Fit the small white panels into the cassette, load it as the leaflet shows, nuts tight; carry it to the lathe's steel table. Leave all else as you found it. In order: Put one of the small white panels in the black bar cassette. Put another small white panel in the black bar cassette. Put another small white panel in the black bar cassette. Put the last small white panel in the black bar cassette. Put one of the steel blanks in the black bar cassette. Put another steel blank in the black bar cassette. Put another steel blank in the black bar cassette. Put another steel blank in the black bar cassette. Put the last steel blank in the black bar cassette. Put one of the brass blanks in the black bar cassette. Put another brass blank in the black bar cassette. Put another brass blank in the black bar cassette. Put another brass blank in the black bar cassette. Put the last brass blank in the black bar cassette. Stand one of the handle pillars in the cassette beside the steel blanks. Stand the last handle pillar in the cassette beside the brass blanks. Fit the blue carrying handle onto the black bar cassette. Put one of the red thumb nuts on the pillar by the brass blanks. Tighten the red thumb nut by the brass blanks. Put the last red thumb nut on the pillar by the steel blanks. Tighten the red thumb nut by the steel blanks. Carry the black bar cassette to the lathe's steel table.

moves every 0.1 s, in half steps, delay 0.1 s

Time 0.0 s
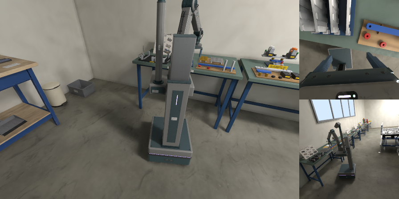C535 R615610608500600499599500489110e572497555

hold
R500496500
R500484500e500484500
R500468500e500468502
R500456500e500456500
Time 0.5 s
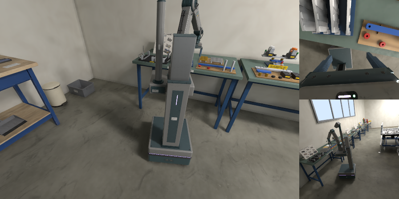C535 R615607608500600499599500489110e572496555

R500448500e498454494
R500446500e498454494
R500454500e500456498
R500458500e500458500
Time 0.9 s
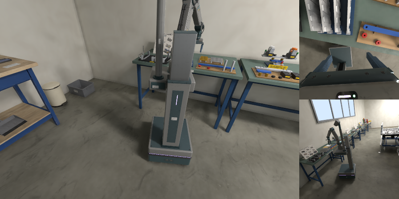C535 R615596608500600499599500489110e572486554

R500460500e500458500
R500460500e500458502
R500458500e500458502
R500460500e500458500
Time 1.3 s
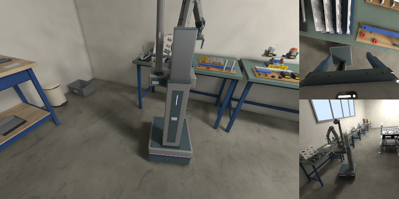C535 R615588608500600499599500489110e572477554

R500466500e502460504
R500482500e503472508
hold
hold
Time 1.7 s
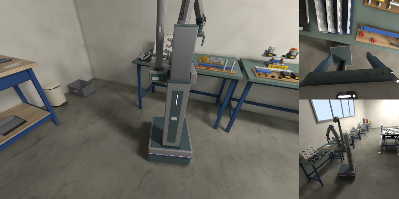C535 R615582608500600499599500489110e572469555

hold
hold
R498500498500500500460
R480504495500500500460
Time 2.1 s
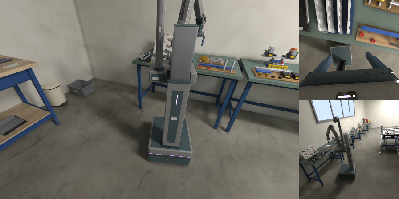C535 R615582608500600499599500489105e572469555

R455510491500500500460
R431516487500500500460
R415522484
R400528483
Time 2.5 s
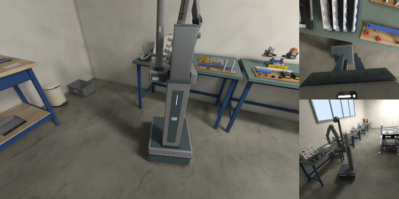C535 R605585606500600499599500489030e569468553

R390532482500502500500
R386534480
R390532482
R400526481
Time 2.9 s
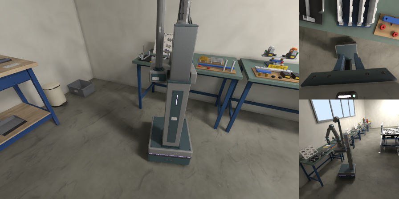C535 R582592603500600499599500488030e563466550

R410522483
R431516485
R453512491
R478506496
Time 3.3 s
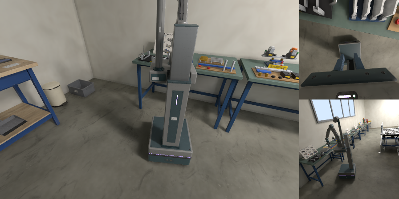C535 R565596600500600499599499488030e558466550

hold
hold
hold
hold
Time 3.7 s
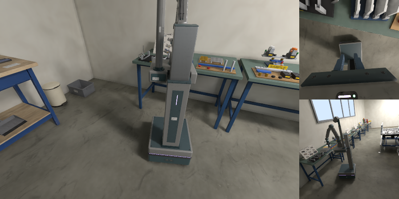C535 R563597599500600499599500488030e557466550

hold
B507500498
B519500495
B533500490
B544499486
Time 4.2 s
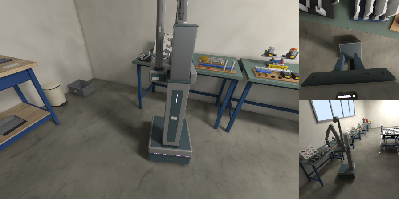C535 R564596602500600499599500487030e558466553

B554499483
B561499482
B565499482
B565499481
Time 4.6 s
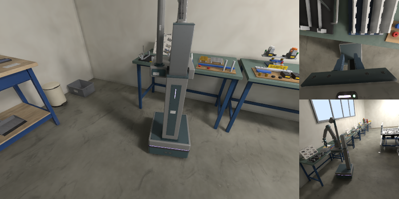C535 R571597623500600499599500483030e563466574

B562499482
B556499484
B548499486
B537499489
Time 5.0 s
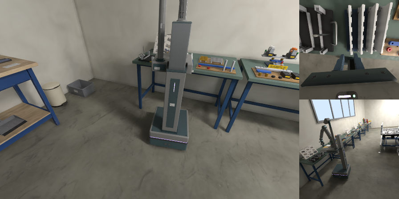C535 R580597648500600499597500477030e570466600

B524500493
B511500498
hold
hold
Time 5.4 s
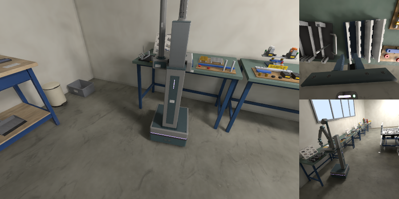C535 R585597659500600499597500475030e573466611

hold
hold
R501518492
R503538484500502500500
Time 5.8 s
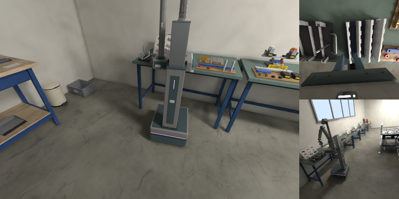C535 R585597659500600499597500475030e573466610

R505556486
R503562492
R502558498
R500548500
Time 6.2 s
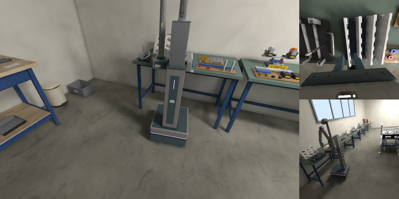C535 R586607656500600499597500474030e575469620

R500528500
hold
hold
hold
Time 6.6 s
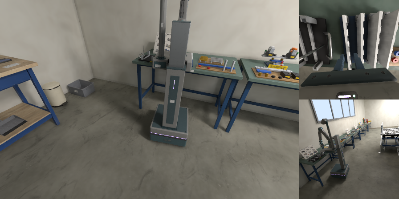C535 R586614656500600499597500474030e577473627

hold
R500512500
R500526498
R498532500
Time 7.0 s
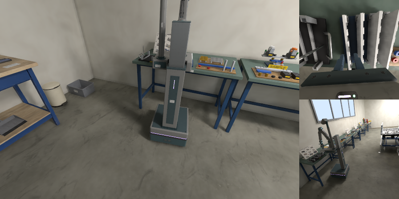C535 R586614656500600499597500474030e577473628

R498532500
R498530498
R498528498
R498516498
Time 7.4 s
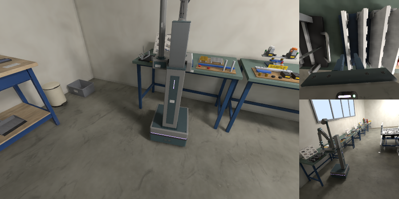C535 R585621656500600499597500474030e579477635

R498506500
hold
hold
R500500500500500500470
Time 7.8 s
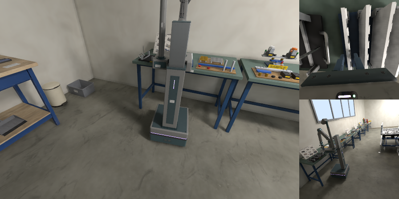C535 R585624656500600499597500474030e579479637

hold
hold
hold
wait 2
R502474500
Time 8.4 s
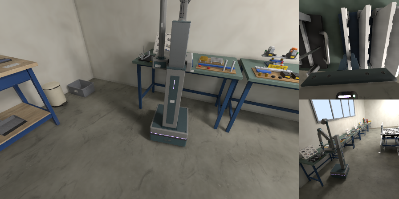C535 R585624656500600499597500474011e579479637

R502444502
R500418500
R498404498
R498398500
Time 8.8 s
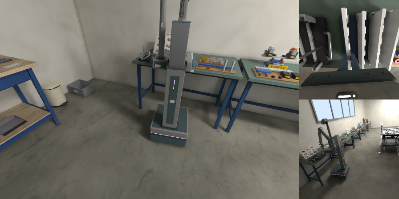C535 R585614656500600499597500474011e576473627

R498396502
R492398507
R479406512
R441434520500502500500
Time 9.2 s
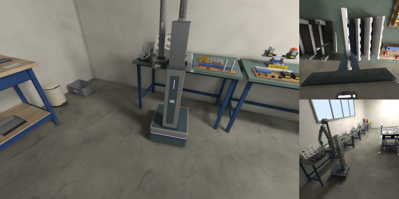C535 R584592657500600499597500474011e572464604

R406464533500504500500
R381484545500506500500
R373494551500506502500
R371500552500504502500
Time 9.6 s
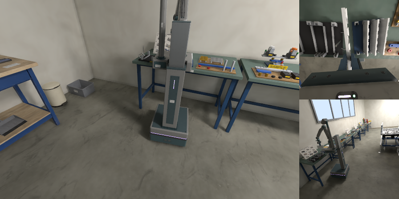C535 R567582663500600499596499472011e568463600

R372502554500504502500
R374502553500506500500
R377502551502506500500
R377504547502504502500
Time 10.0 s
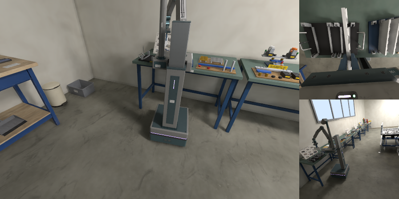C535 R540582674500600498595499468011e562467612

R375502545502504502500
R375498549500506502500
R376496553500506502500
R377496551502504502500
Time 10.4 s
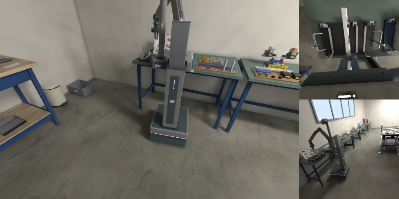C535 R514583685500600498593499464011e551473624

R383502545502504500500
R398514536502504500500
R420528528500504502500
R449544520
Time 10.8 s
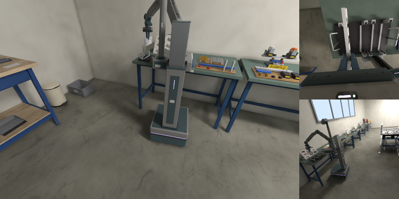C535 R489584694500600499592499461011e538483634

R473556512
R490566505502500500500
R498568500
R502562498
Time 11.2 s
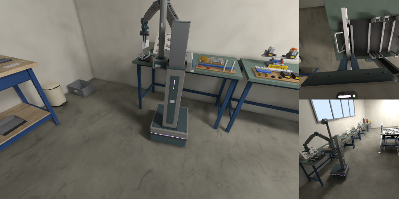C535 R482595697499600499592500460011e531491640

R502550500
R502528500
R500510500
hold
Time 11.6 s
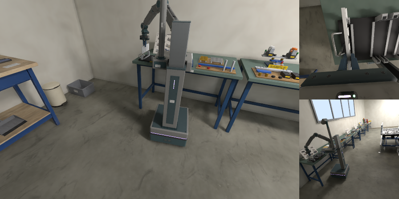C535 R482606697499600499592500460011e529495643

hold
hold
R502500498498500500500
R504502494494500502500
R505506492492500505500
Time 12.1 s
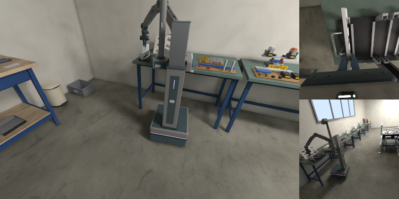C535 R482606697499600498592500460011e529496644

R504508494
R504508498
R502508500
R502506502
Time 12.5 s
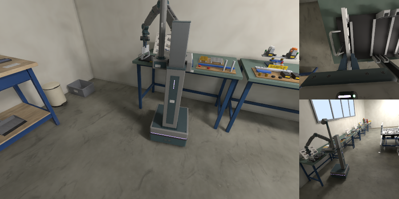C535 R482608696497600495592500460011e530496645

R502504502
R502504502
R502506500502502498500
R502508498506502498500
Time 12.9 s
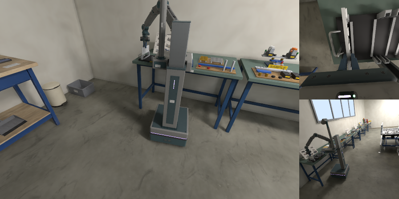C535 R483609696497600495592501461011e530497646

R502510496506500498500
R500508498504500498500
R500510498
R500512498502500498500
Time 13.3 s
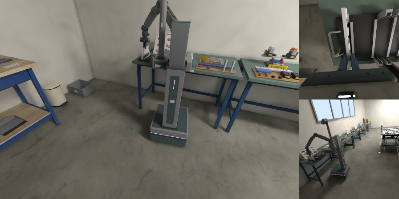C535 R482611696498600498592501460011e528497645

R502510498
R502510500
R502510500
R502512500
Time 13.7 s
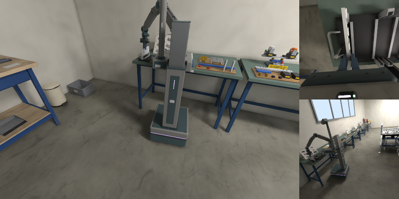C535 R482614695498600499592501460011e527498645

R502510500
R502510500
R502510500
R502510502
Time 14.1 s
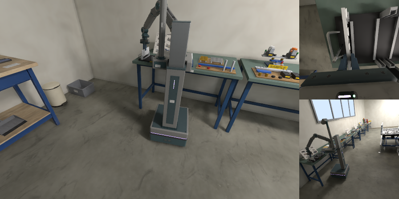C535 R482616695499600499592501460011e527499646

R502510502
R502510502
R502510502
R502510502
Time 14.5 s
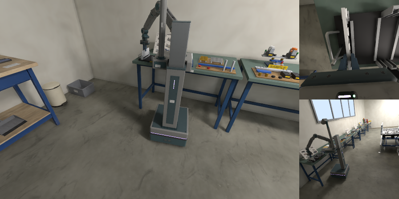C535 R482619696499600499592501460011e526501647

R502510500
R504510500
R504510500
R504510500
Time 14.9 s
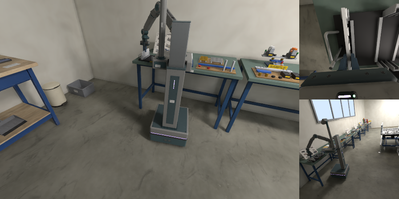C535 R482621695499600499592501460011e525502647

hold
R504502500
hold
hold
R502498500500500500500
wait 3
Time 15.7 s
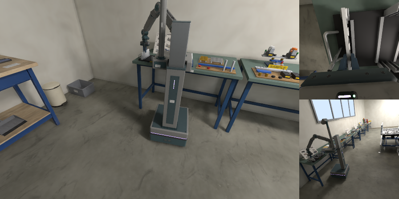C535 R482622696498600499592501460011e525503648

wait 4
R500500500500500500519
hold
hold
hold
R502494498
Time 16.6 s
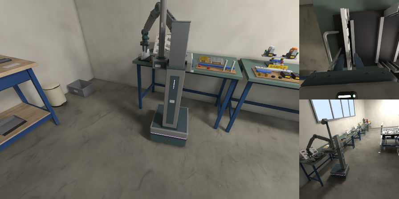C535 R482622696498600499592501460030e525503648

R504474498500500498500
R506446498
R506412500
R514394499
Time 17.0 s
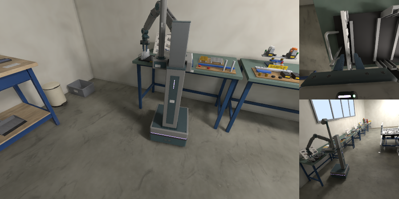C535 R483617695499600499592500460030e526499646

R549406486
R588436469500496500500
R613468460
R619492457498496500500
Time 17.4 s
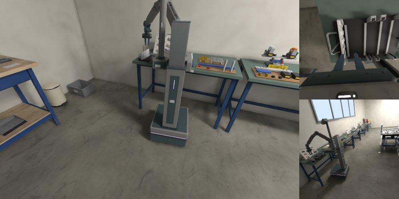C535 R492599692499600500592501461030e536486637

R621504453498494498500
R625504449
R626502447500496498500
R625502449500496500500
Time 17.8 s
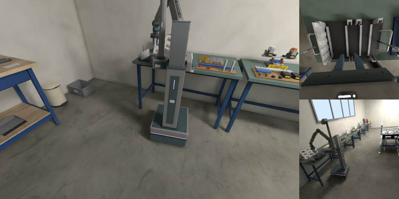C535 R518598682499600499594500465030e550476629

R623500455498494500500
R623496457
R625496457500496498500
R629498456500496498500
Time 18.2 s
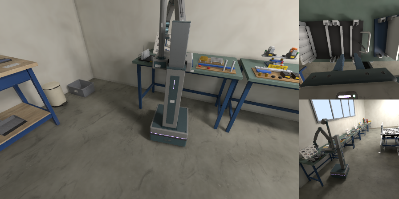C535 R544598672499600499595501468030e562470621

R631500454500494498500
R631500454498494500500
R629500452
R625504453500496498500
